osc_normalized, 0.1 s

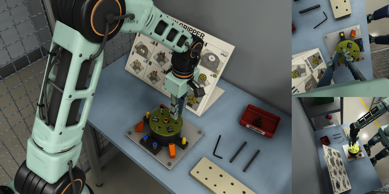R 488 3 137, 0 -1 -100, -100 1 0, 18. Base. Camera -28 -317 867, 50 45 -74, 67 -74 1

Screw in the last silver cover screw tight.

[-0.004, 0.020, -0.001, -0.002, 0.000, 0.282, 0.74, 0.000, 0.000, 0.000]
